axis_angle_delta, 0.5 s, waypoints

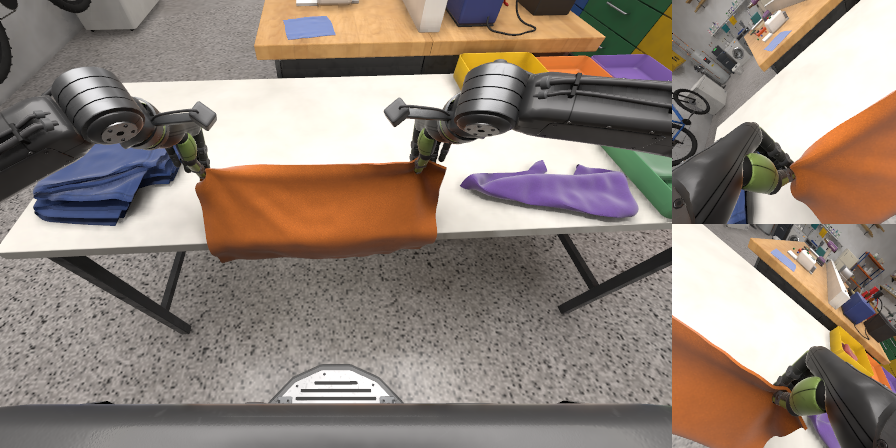R 502 -159 128, 0 0 -100, 100 2 0, 0, tips 16 38 126, 23 51 126, 3 49 125, -12 47 122, -27 49 109. L 491 255 127, 0 0 -100, -100 -3 0, 0, tips 15 -37 125, 21 -50 125, 4 -48 125, -13 -47 121, -28 -49 109. Base. Head 0 55. Camera 93 1 511, 57 0 -82, 0 -100 0

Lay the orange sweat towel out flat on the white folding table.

right position: 0.1 0.0 0.0; thumb: 0.0 2.0 -0.8; index: -0.2 -1.1 -0.4; middle: 0.1 -0.5 -0.2; ring: 0.0 0.0 0.0; little: 0.0 0.1 0.0
left position: 0.1 0.0 0.0; rotation: 0.01 0.99 -0.11 0.1; thumb: 0.1 -1.7 -0.6; index: -0.1 1.1 -0.3; middle: 0.0 0.3 -0.1; ring: 0.0 0.0 0.0; little: 0.0 0.0 0.0
base: 12.1 0.4 0.0
